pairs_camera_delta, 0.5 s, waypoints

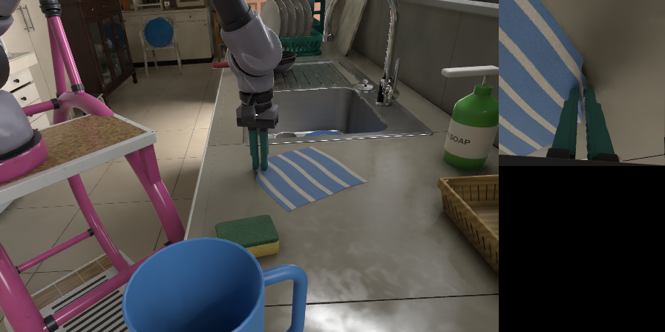R 24 -3 775, 6 87 49, -95 -10 29, 9. Camera 1291, -6 -87 -49

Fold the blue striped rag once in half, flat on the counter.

position x=+6 y=-10 z=-10 rotation rx=+1.3 ry=+6.3 rz=+0.5 grip=-2
